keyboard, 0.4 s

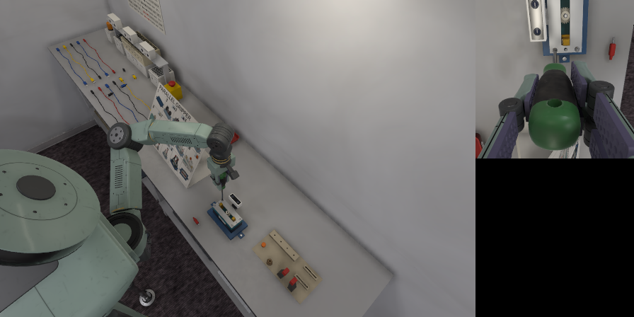R -33 870 536, 0 100 0, -79 0 -62, 30. Base. Camera 1094, 2 81 59, 100 -3 0

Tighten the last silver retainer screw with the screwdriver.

> d1 e44 x30
